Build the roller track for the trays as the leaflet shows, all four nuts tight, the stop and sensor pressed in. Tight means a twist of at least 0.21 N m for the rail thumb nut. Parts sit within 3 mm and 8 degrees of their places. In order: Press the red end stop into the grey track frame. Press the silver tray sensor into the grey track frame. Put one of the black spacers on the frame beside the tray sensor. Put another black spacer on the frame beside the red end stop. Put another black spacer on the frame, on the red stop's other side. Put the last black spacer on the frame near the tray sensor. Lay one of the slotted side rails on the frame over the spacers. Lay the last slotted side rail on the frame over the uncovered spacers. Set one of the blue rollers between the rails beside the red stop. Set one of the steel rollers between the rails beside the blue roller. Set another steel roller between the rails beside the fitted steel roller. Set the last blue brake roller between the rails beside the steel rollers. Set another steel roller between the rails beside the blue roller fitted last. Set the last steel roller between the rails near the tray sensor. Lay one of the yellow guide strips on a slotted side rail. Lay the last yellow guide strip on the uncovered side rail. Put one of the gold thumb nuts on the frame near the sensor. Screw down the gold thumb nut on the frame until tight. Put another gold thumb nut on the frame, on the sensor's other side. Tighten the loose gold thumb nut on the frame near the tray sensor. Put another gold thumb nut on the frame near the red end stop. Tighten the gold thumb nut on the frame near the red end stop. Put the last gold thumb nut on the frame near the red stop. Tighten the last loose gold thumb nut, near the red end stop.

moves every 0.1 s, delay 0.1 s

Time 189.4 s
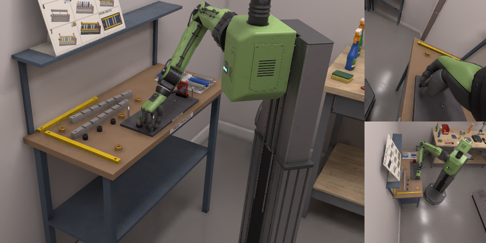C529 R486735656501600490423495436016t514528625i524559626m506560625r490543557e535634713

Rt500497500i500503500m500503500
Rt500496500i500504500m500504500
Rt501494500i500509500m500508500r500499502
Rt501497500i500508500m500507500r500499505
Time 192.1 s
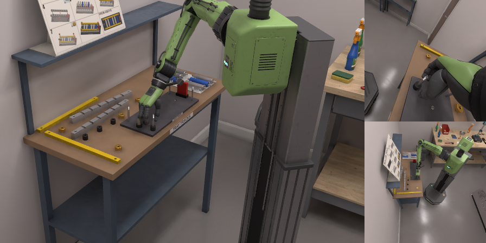C529 R482728658504600497437501422035t515521625i524572625m506572625r490540566e522620710

R479481490500485498500
R476474483495493498500
R474469479490502499500
R470467484488506502500
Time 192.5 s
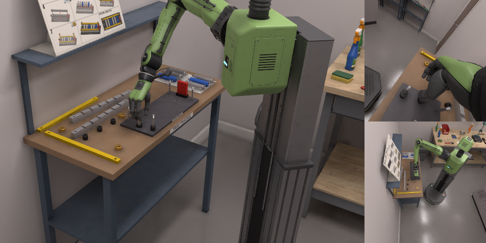C529 R472717652507599491446497416035t515521625i524572625m506572625r490540566e511611705

R466467491489507504500
R465466493492505505500
R466464491494501506500
R467461490496498506500
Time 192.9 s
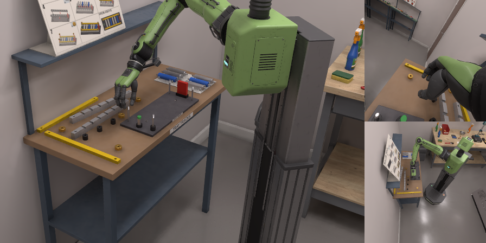C529 R457702649499598479442482421035t515521625i524572625m506572625r490540566e512608706

R470458489497498506500
R472457491498498506500
R473456494499497506500
R475456496499497505500
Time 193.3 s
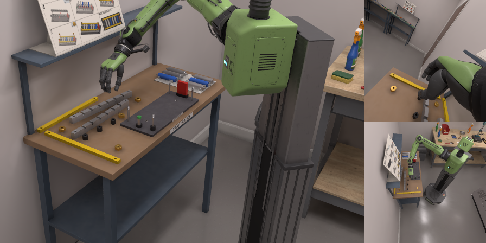C529 R444684645491597477447476419035t515521625i524572625m506572625r490540566e509599703

R477457496499498505500
R483463496500498504500
R489471496500498503500
R495483498500498502500
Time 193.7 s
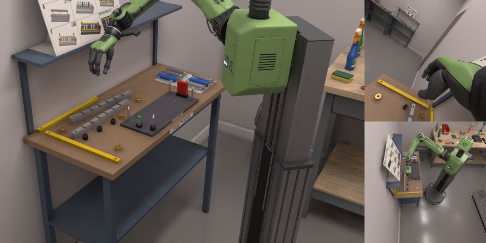C529 R436668644487596477451473417035t515521625i524572625m506572625r490540566e509591700

hold
hold
hold
hold
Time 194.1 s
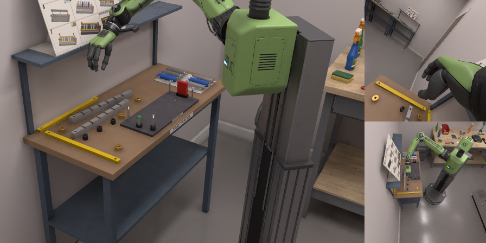C529 R435666644486596476452473417035t515521625i524572625m506572625r490540566e509590700

R500500499
R500501499
R500504500e500505500
R500509500e500510500
R499515500e500516500
